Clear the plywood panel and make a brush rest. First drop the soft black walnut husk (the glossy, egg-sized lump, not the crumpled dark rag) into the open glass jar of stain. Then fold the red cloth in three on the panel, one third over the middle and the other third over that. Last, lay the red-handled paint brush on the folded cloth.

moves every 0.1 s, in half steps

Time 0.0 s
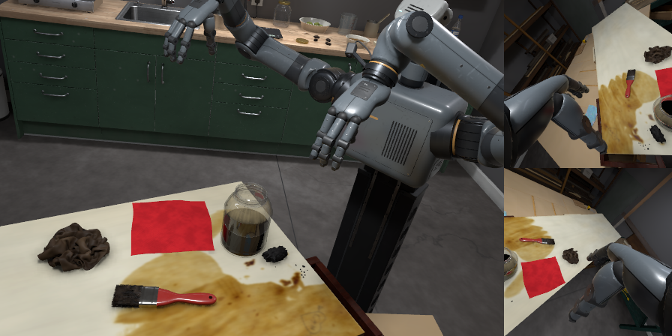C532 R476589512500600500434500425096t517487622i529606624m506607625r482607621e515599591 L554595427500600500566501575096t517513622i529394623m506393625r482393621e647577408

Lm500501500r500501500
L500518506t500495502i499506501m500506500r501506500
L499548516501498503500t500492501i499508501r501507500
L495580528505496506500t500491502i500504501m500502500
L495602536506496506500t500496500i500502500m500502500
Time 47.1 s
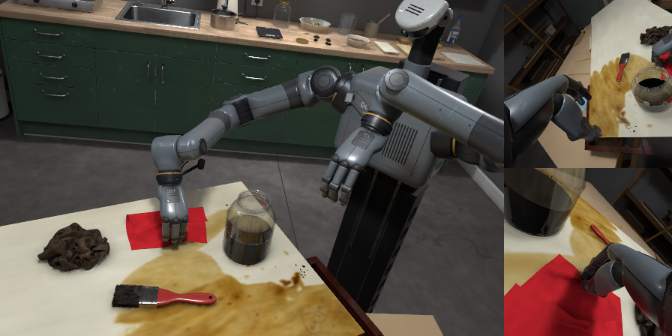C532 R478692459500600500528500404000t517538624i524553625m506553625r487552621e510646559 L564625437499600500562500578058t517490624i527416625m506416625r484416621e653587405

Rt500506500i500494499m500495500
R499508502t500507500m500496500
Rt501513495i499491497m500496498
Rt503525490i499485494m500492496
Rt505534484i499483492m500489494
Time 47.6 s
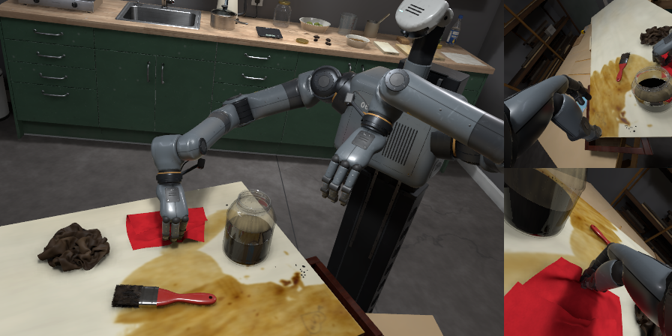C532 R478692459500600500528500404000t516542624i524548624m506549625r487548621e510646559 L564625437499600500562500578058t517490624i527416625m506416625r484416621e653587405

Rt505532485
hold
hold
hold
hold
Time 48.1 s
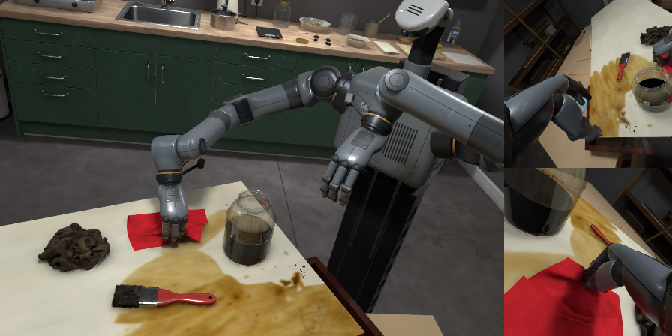C532 R478692459500600499528500404000t515543624i524548624m506549625r487548621e510646559 L564625437499600500562500578058t517490624i527416625m506416625r484416621e653587405

hold
hold
hold
R498502506490500497500
R497496510477500493500
R496486513464500489500
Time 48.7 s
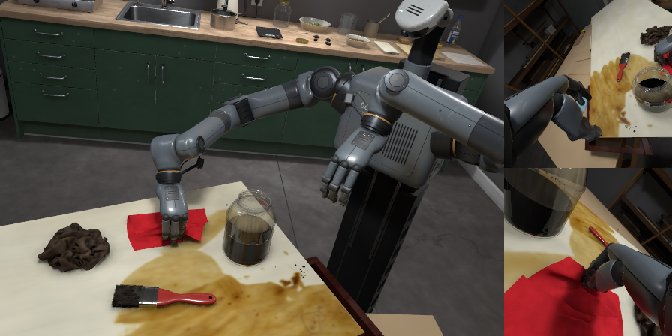C532 R478692460502600492528491404000t515544624i524548624m506549625r487548621e511647562 L564625437499600500562500578058t517490624i527416625m506416625r484416621e653587405

R495478517454498486500
R495476522449498484500
R493478523445500483500
R492484527444500484500
R492488527444500484500
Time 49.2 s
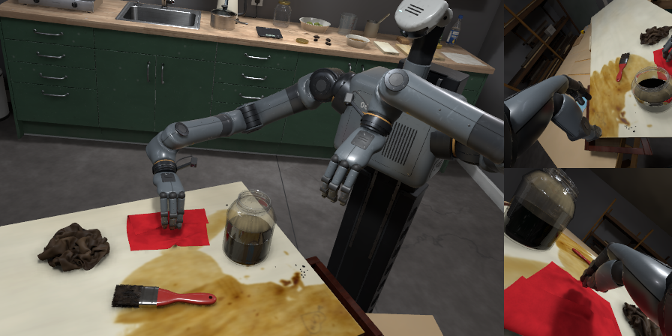C532 R476686464515584448524446420000t515544624i524548624m506549625r487548621e521657570 L564625437499600500562500578058t517490624i527416625m506416625r484416621e653587405

R492492527449500484500t502499500i500503501m500502500r500504500
R492496525454500486500
R492498525468498490500i500502500
R491500529481498494500t501500500m500501500
R489502534490496497500
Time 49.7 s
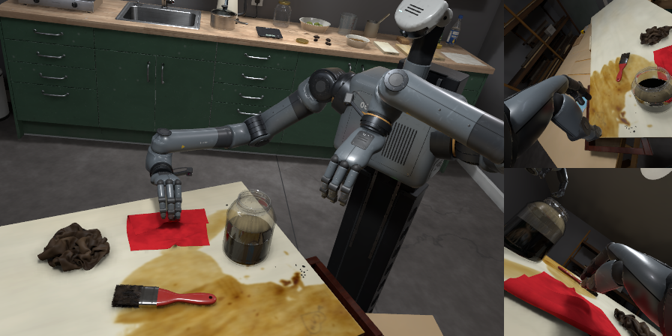C532 R474684470523558422517419444000t516541624i524552625m506551625r487552621e528665567 L564625437500600500562500578058t517490624i527416625m506416625r484416621e653587405

R488506538499490497500t501501499
R486504531500478500500
R483506520502464501500t501502499
R486504506502456501500t501503499i500498499m500499499
R488500498502456501500t501504499
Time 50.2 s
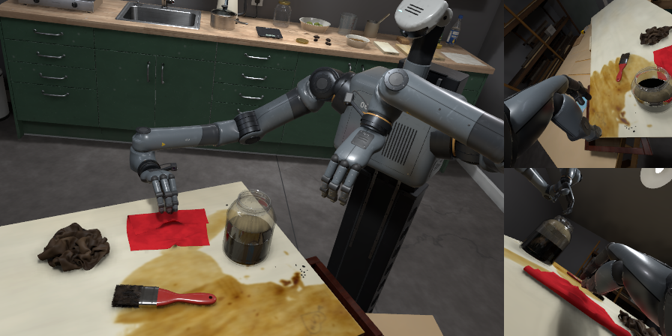C532 R471685478541557429529418451000t516541624i524552625m506551625r487552621e518658557 L564625437499600500562500578058t517490624i527416625m506416625r484416621e653587405

R490500497502464501500
R494498498502474501500
R501496498502484501500
hold
hold
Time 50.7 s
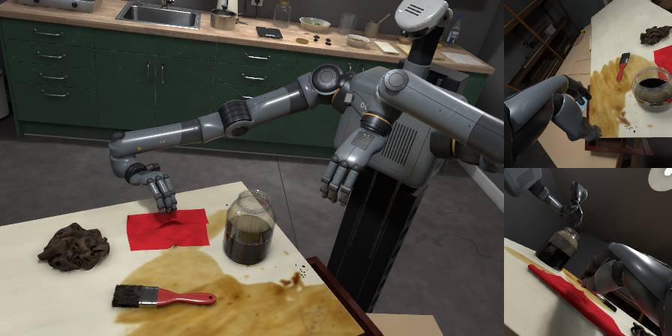C532 R471685477555557439538418458000t516542623i524552625m506551625r487552621e508642537 L564625437499600500562500578058t517490624i527416625m506416625r484416621e653587405

hold
hold
R500500500
hold
hold
Rt500503499i500499500
hold
hold
Rt501502499
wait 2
Rt500503498i500498499
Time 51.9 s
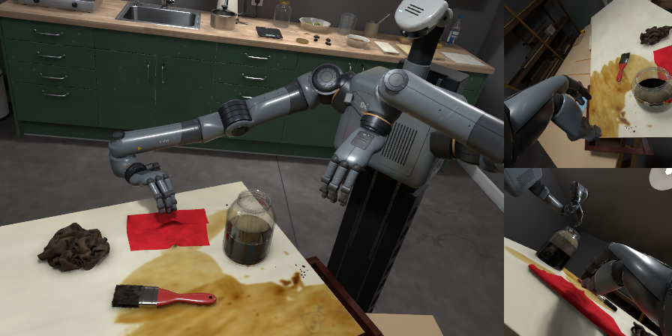C532 R470685477555557439539418458000t516542623i524552625m506551624r487552621e508642537 L564625437500600500562500578058t517490624i527416625m506416625r484416621e653587405

R498500499504502501500t500502499i500500499m500501500r500501500
R502498494509506505500t500494500i501507501m500507501r499507500
R507494490514510509500t500485501i501512501m500512501r499515500
R514490483522516515500t500481501i501515501m500516500r499513500
R515486478529522520500t500486500i501513500m500511499
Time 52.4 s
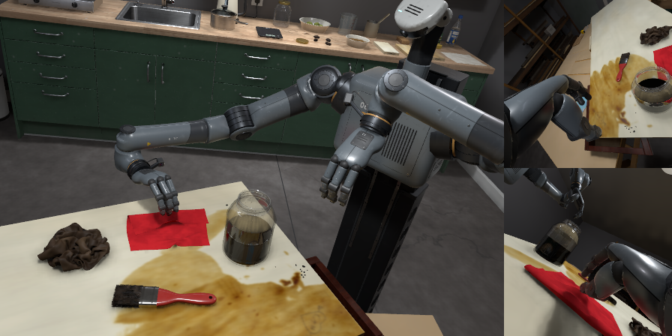C532 R471684475546568443541427446016t516529624i525562625m506562625r486564621e513652550 L564625437500600500562500578058t517490624i527416625m506416625r484416621e653587405

R520486471538528525500t501494500m500508500r499506500
R522486463545532529500
R525490455551532531500i500501499m500502500
R525496447554528530500
R521504446549522524500t500501500i500499500
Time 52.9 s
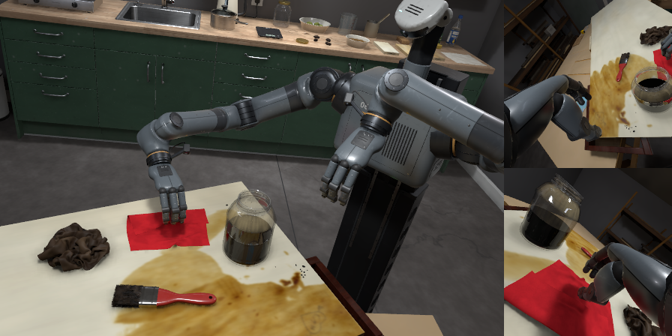C532 R476683466514595472536469412030t517523624i526570625m506570625r485570621e514650566 L564625437500600500562500578058t517490624i527416625m506416625r484416621e653587405

R516510450544518520500
R510512461535512515500i500499500
R507508473524508510500
R505504485513504506500
hold
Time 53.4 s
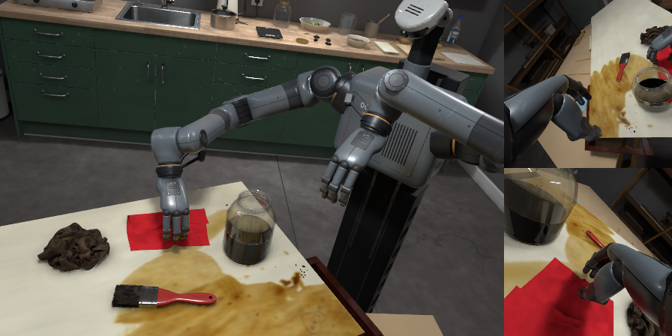C532 R478686458500600500529500404029t517524624i526569625m506570624r485570621e510646558 L564625437500600500562500578058t517490624i527416625m506416625r484416621e653587405

hold
hold
R499514502
R499526502
R499528502
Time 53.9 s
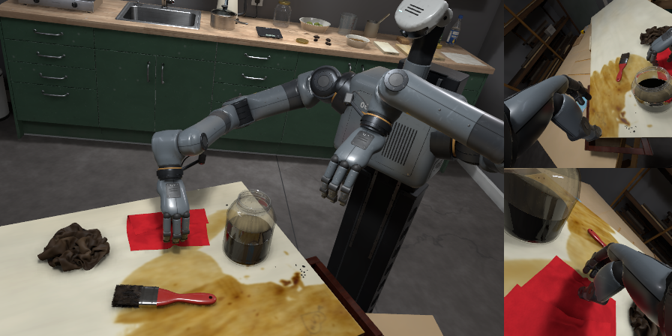C532 R478689458500600500529500404029t517524624i526569625m506570624r485570621e510646558 L564625437499600500562500578058t517490624i527416625m506416625r484416621e653587405

R499520502
R500518500
R500518500
hold
R502508501
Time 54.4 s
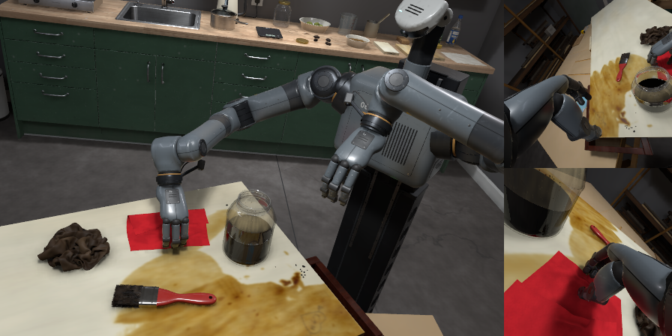C532 R478692458500600500529500404029t516524624i526569625m506570624r485570621e511648557 L564625437499600500562500578058t517490624i527416625m506416625r484416621e653587405

hold
Rt501500500
Rt501502500i500498500m500498500r500498500
R499508502t501505500m500499500r500494500
R499506504t501511498i500495499m500497499
R499508504t502520495i499490498m500495499
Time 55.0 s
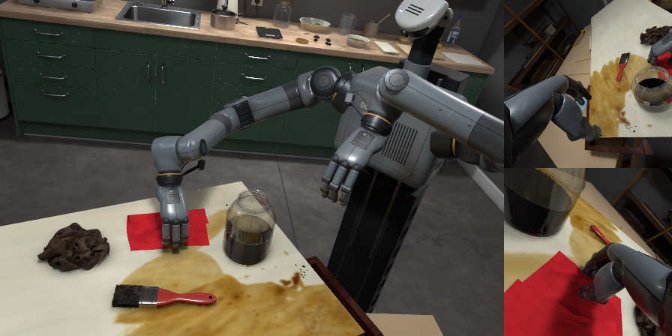C532 R478692458499600500529500404024t517527623i525567624m506568624r486565621e511648558 L564625437499600500562500578058t517490624i527416625m506416625r484416621e653587405

R499506504t503525492i499487496m500493498r500497500
R500504506t502520493i499489497m500493498
R500504506i499492498m500494499r500496500
R500502506
R498502506t502510496i499490497m500496500r500497500
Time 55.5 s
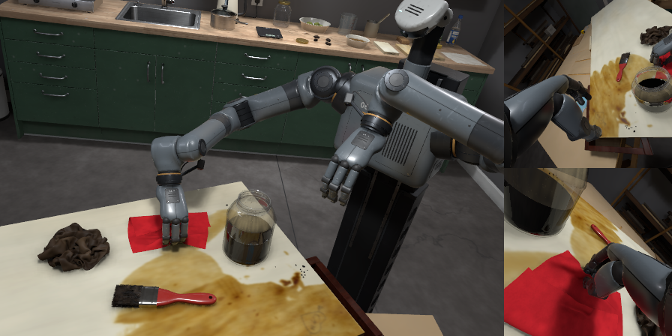C532 R478693459500600499529499404000t518545619i525559623m506559622r486560621e511648559 L564625437499600500562500578058t517490624i527416625m506416625r484416621e653587405

R498504506t502512495i499488496m500496499r500497500
R498504508t502513495m500496499r500497500
R497504510t502513494i499487496m500496499r500497500
Rt502514494i499486495m500496499
R498504508m500495499r500498500
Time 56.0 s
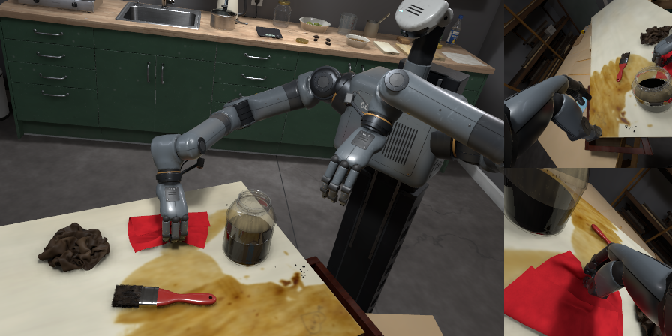C532 R478693461500600499529499404000t517546619i525559624m506557623r487556621e511648560 L564625437499600500562500578058t517490624i527416625m506416625r484416621e653587405

Rt502515494i499485495r500498500
Rm500495498
Rt503516493r500498500
Ri499484494m500494498
Rt503517492
Ri499483494r500499500
Rm500494497
R497506503500500500500m500493497r500499500
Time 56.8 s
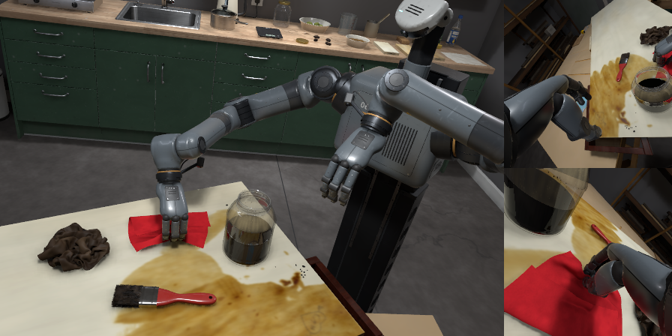C532 R477692461500600499529499404000t517545620i525559625m506556624r487553621e511648560 L564625437499600500562500578058t517490624i527416625m506416625r484416621e653587405

R498502506490500497500
R497496510477500493500t503518491i499483493
R496486511462500488500r500499500
R495478515450500484500
R495480517445500483500
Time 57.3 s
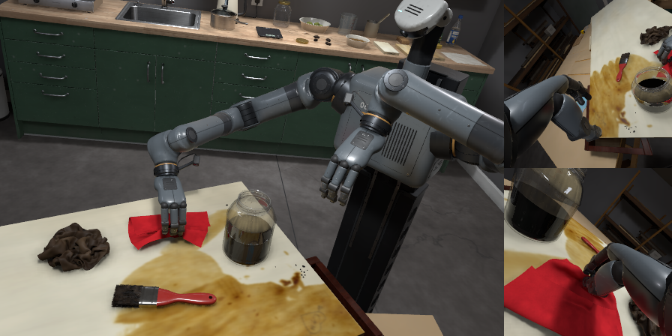C532 R477689463510594468527467410000t517545620i525558625m506556624r487552621e516652567 L564625437499600500562500578058t517490624i527416625m506416625r484416621e653587405

R495486517442500484500
R495490517442500484500
R494496519445500483500
R495500517452500485500
R495500515462500488500
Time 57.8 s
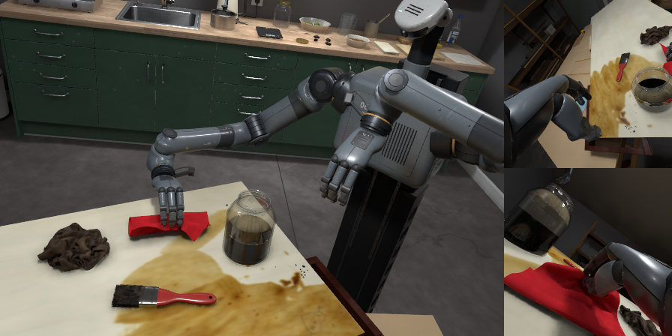C532 R476686466521567428519425436000t517545620i525558625m506556624r487552621e527665567 L564625437500600500562500578058t517490624i527416625m506416625r484416621e653587405

R493498523473498492500
R490498532483494495500
R487500529490480497500
R486502519498466499500
R486500504502458501500
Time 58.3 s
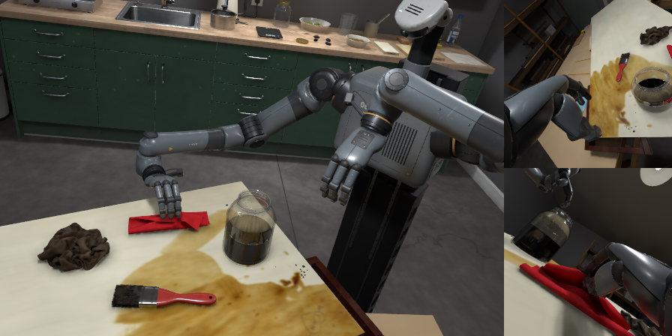C532 R473686473536557426526418449000t517545620i524558625m506556624r487552621e524663560 L564625437499600500562500578058t517490624i527416625m506416625r484416621e653587405

R486500498502454501500
R489498496502460501500
R494496498502470501500
R500496500504484501500
hold
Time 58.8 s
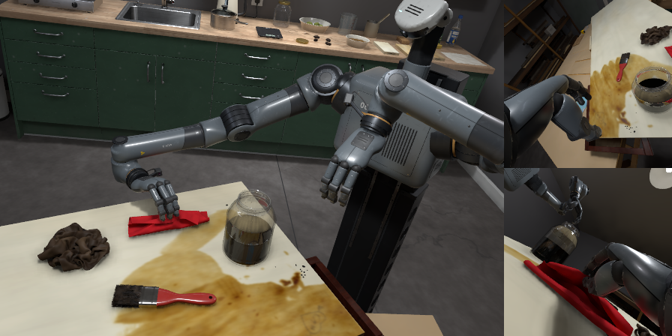C532 R472686472554557438538418457000t517545620i524558625m506556624r487552621e510645537 L564625437499600500562500578058t517490624i527416625m506416625r484416621e653587405

R501500503502498501500
hold
hold
hold
hold
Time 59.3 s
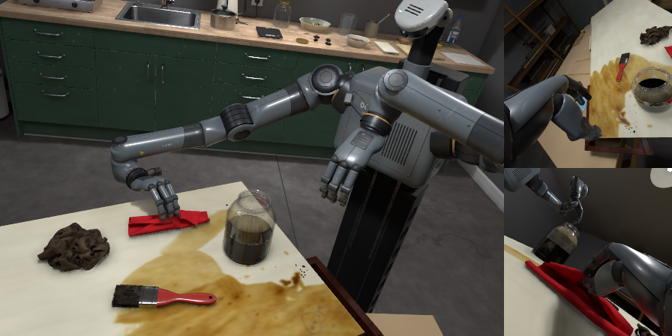C532 R472686472554557439538418457000t517545620i524558625m506556624r487552621e509645537 L564625437500600500562500578058t517490624i527416625m506416625r484416621e653587405

hold
hold
R499504502500504500500
R499506504500508500500
R499504504t502510495i499489495m500498498r500503500
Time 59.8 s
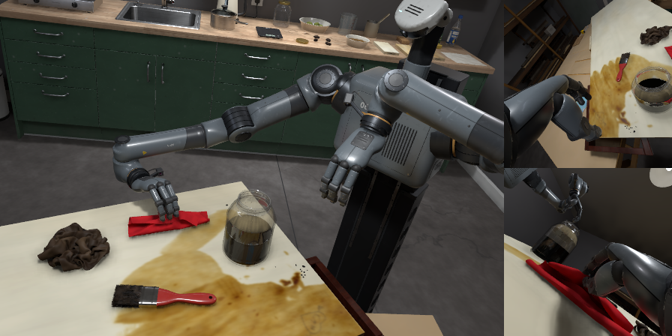C532 R472687473552558437537418456000t517545620i524558625m506556624r487552621e511648540 L564625437500600500562500578058t517490624i527416625m506416625r484416621e653587405

Rt500495501i500499499m500504500r499507500
Rt500485503i501506500m500509501r499512500
Rt500483503i501507500m500509501
Rt500486503r499507500
R502500501t500494501m500502500
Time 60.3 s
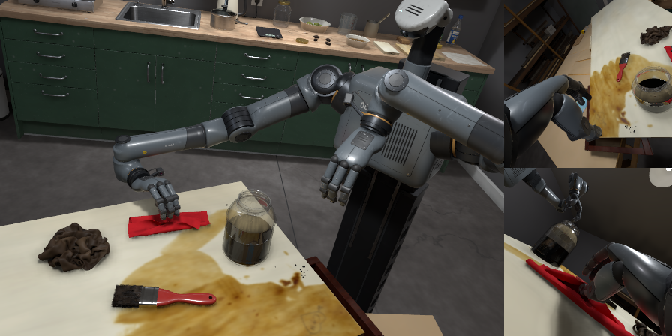C532 R472687473552557437537418456020t517529624i525565624m506565624r486564621e511648540 L564625437500600500562500578058t517490624i527416625m506416625r484416621e653587405

hold
hold
hold
R497498501t500497500i500503500m500503500r500503500
R491492514507504504500t500492500i501508500m500508500r499509500
R487482529513508511500t500487500i501513500m500514500r499510500
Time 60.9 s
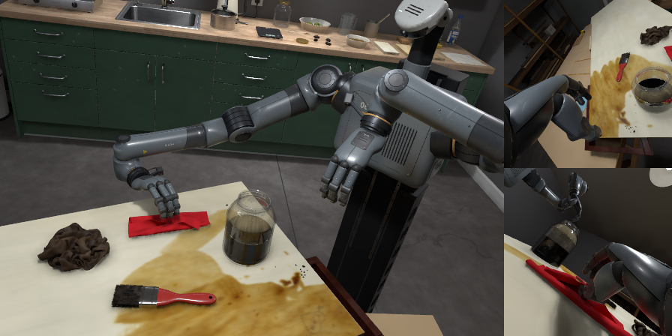C532 R471686474551559437537420454026t517525624i525568624m506568624r486568621e511649543 L564625437500600500562500578058t517490624i527416625m506416625r484416621e653587405

R492476533519510514500t500483500i502516500m500517500r499515500e513520584
R498472525524512516500t500483500i502516500m500516500r499513500
R510474509531514520500r499513500
R518474497537516522500
R522474490538518525500m500502500
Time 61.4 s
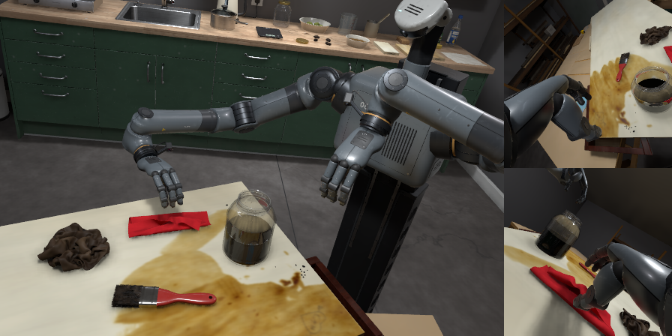C532 R471680479532581451542442430067t517505624i527588624m506588625r484588621e515652565 L564625437500600500562500578058t517490624i527416625m506416625r484416621e653587405

R523476488540520525500
R521480486541520523500
R521486481542520520500
R517492480541520517500
R515496480537518516500
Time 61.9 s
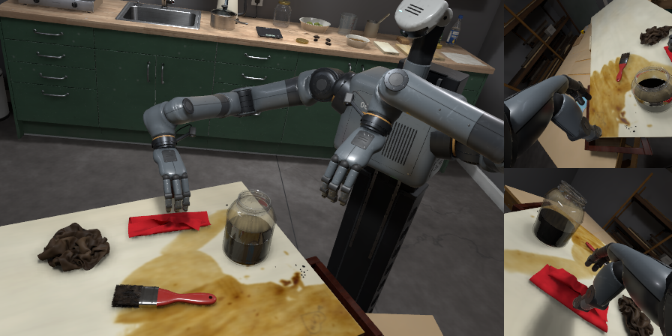C532 R475677476507599484535483408068t517504624i527589624m506589625r484589621e513643574 L564625437500600500562500578058t517490624i527416625m506416625r484416621e653587405

R511498485528514511500
R507498490518510508500
R504500495510506503500
hold
R499500502500500500500
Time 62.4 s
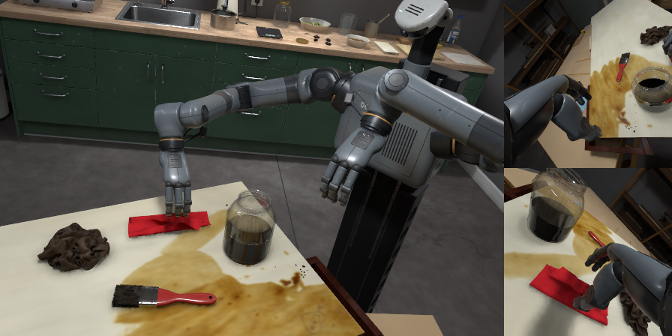C532 R477677474500600500528500404068t517504624i527589624m506589625r484589621e510639572 L564625437499600500562500578058t517490624i527416625m506416625r484416621e653587405

hold
R503500499
R509506499510500503500
R516514497517500505500
R518518495523500507500
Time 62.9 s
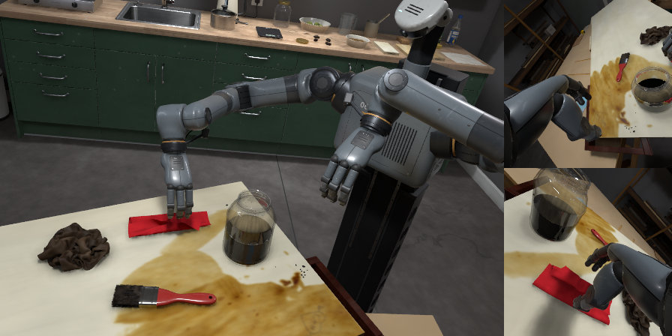C532 R478678474498600506528507404068t517504624i527589624m506589625r484589621e510639571 L564625437500600500562500578058t517490624i527416625m506416625r484416621e653587405

R518522495525500508500
R514524496519500506500
R509526499510500503500
R504528501
R501528504
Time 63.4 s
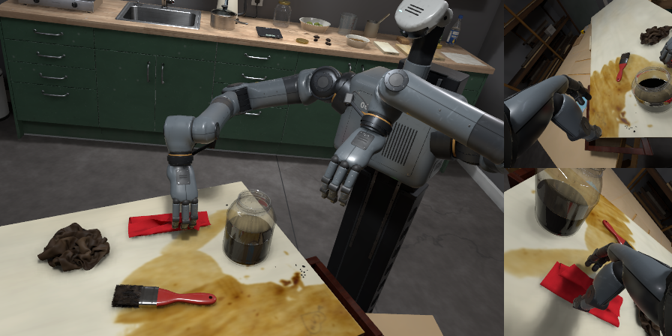C532 R481685474494598520528521406068t517504624i527589624m506589625r484589621e509639567 L564625437499600500562500578058t517490624i527416625m506416625r484416621e653587405

R498516514
R495504523
R494498532
R494498532
R494498534
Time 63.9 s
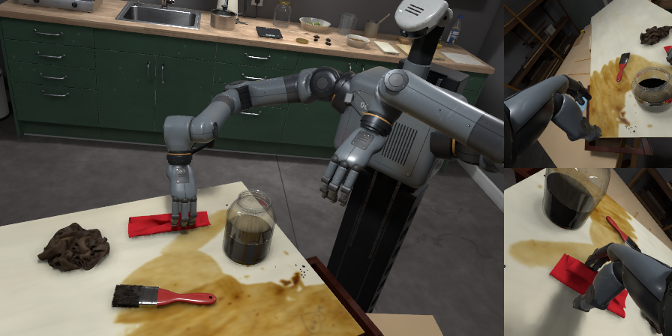C532 R480687480494598520528521406068t517504624i527589624m506589625r484589621e510638573 L564625437499600500562500578058t517490624i527416625m506416625r484416621e653587405

R494498534
R493496536
R494496538
R494498538e507482530
R492500537e506480527
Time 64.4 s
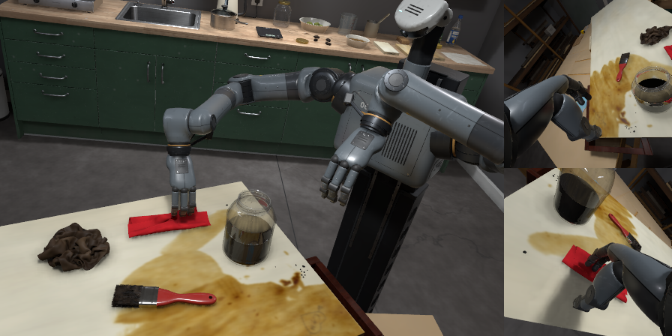C532 R478686490494598520528520406068t517504624i527589624m506589625r484589621e512635581 L564625437499600500562500578058t517490624i527416625m506416625r484416621e653587405

R492498537
R493490536
R495472523
R496458505
R500460475492500498500
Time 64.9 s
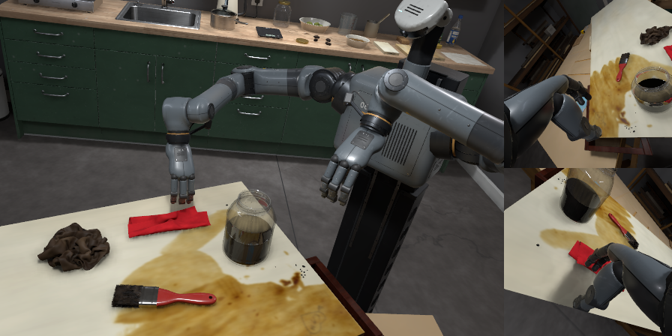C532 R476681497494598519528520406068t517504624i527589624m506589625r484589621e513630586 L564625437499600500562500578058t517490624i527416625m506416625r484416621e653587405

R497472449485500495500
R496482434481500494500
R495488429481500494500
R498490434483500495500
R498492445485500495500
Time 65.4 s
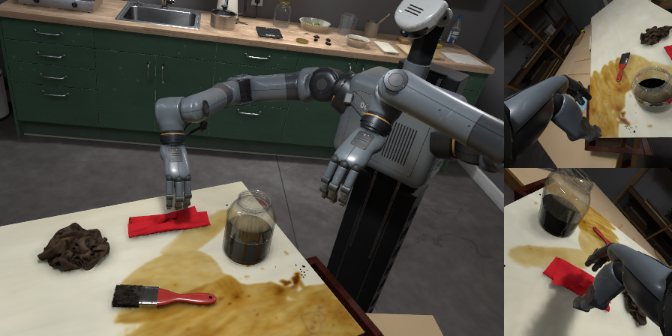C532 R476676480499600504528504404068t517504624i527589624m506589625r484589621e510636576 L564625437500600500562500578058t517490624i527416625m506416625r484416621e653587405

R499494468
hold
hold
hold
hold
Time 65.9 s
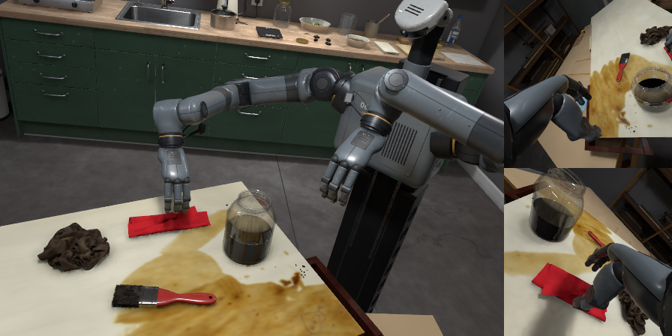C532 R476675476500600500528500404068t517504624i527589624m506589625r484589621e510637574 L564625437499600500562500578058t517490624i527416625m506416625r484416621e653587405

R492510498508500502500
R483520495517500505500
R479526493523500507500
R479530493525500508500
R485530495519500506500
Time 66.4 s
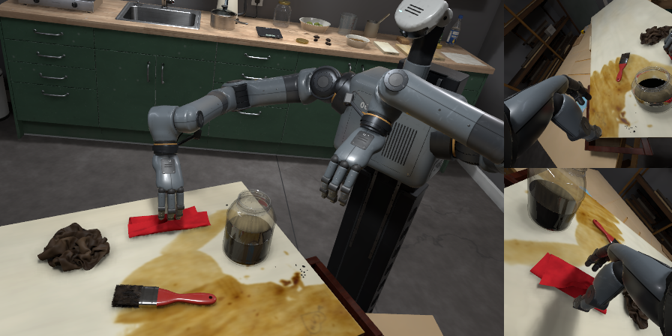C532 R471681475496599516528516405068t517504624i527589624m506589625r484589621e507636566 L564625437500600500562500578058t517490624i527416625m506416625r484416621e653587405

R490528499510500503500
R495528503
R498526506
R497516516
R494506525
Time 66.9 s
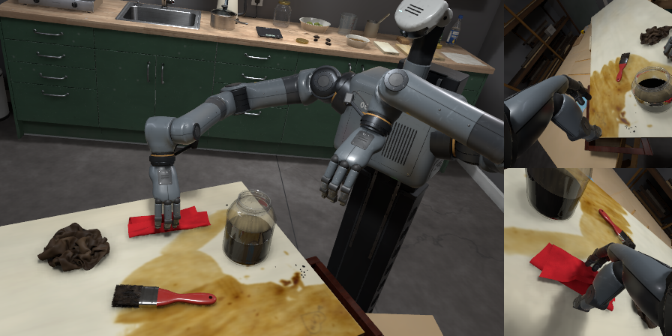C532 R470687477495598520528521406068t517504624i527589624m506589625r484589621e507638565 L564625437500600500562500578058t517490624i527416625m506416625r484416621e653587405

R493500529
R493500529
R492498531
R494500534
R494500534
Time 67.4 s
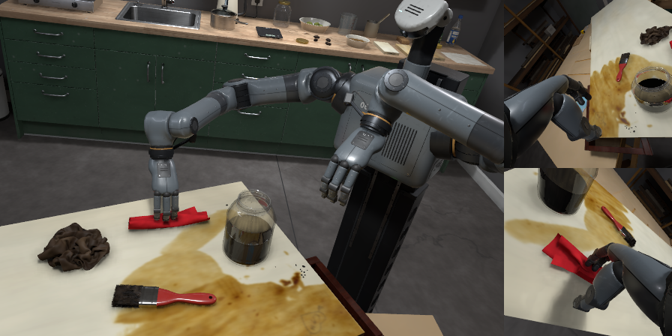C532 R467687485494598520528520406068t517504624i527589624m506589625r484589621e508636571 L564625437500600500562500578058t517490624i527416625m506416625r484416621e653587405

R494498534
R494490532
R496480526t500503500i500496500m500497500r500498500
R498468514t500505500i499494500m500495500r500496500
R502458501500500500500i499494500m500495500r500496500
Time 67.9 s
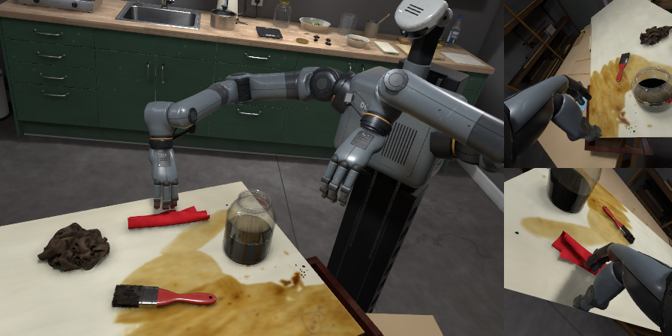C532 R466683492494598520528520406063t517506624i527585624m506587625r484587621e509633577 L564625437500600500562500578058t517490624i527416625m506416625r484416621e653587405

R512462476492500498500t500504500m500495500r500495500
R518470455485500495500t500502500m500499500r501494500
R522478442481500494500t500508500i500495500m500498500r500496500
R525482441481500494500t500501500i500499500r500499500
R523486446483500495500t500506500i500497500m500497500r500501500
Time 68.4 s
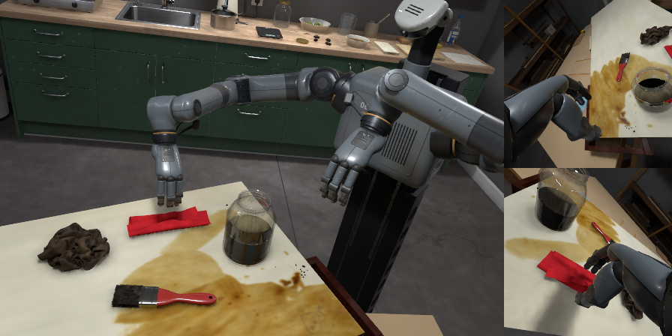C532 R471676480498600507528507404051t517513624i527580624m506582625r484581621e509635573 L564625437500600500562500578058t517490624i527416625m506416625r484416621e653587405

R519488454485500495500t500498500i500502500m500499500
R511492472m500501500
Rm500501500
R500500500
hold
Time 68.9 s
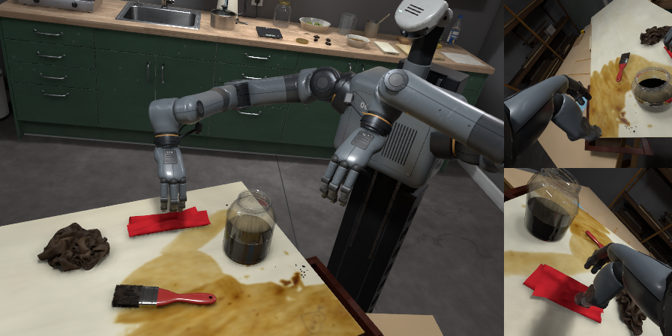C532 R473674474500600500528500404053t517512624i527581624m506582625r484582621e509637571 L564625437500600500562500578058t517490624i527416625m506416625r484416621e653587405

R501500496
R506498468499504502500
R512496437500508500500
R518494409500510500500
R521494393500512500500
